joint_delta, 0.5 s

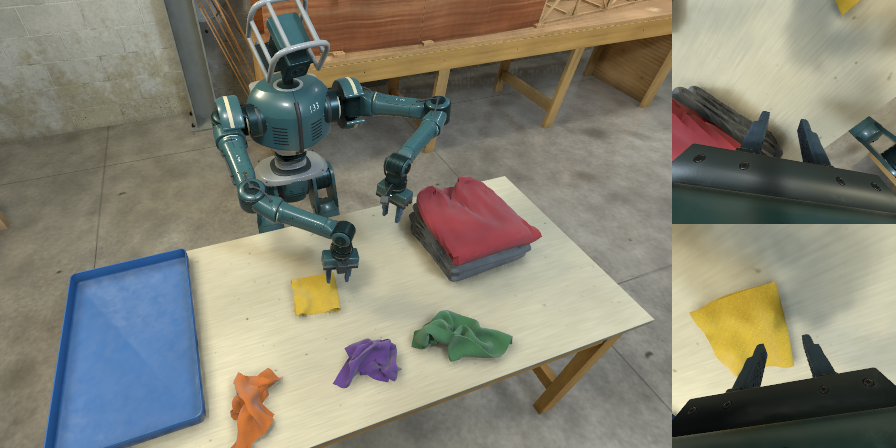R joints 75 0 -90 52 -105 85 -117, 541 -4 877, -1 -8 -100, 18 98 -8, 50. L joints 100 50 -104 106 -85 83 -6, 446 222 1007, -1 0 -100, -87 -49 0, 40. Torso joints 443. Base. Camera 1317 -288 1938, -67 24 -70, 34 94 0

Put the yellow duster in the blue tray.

R484492492479493480492500 B500500500
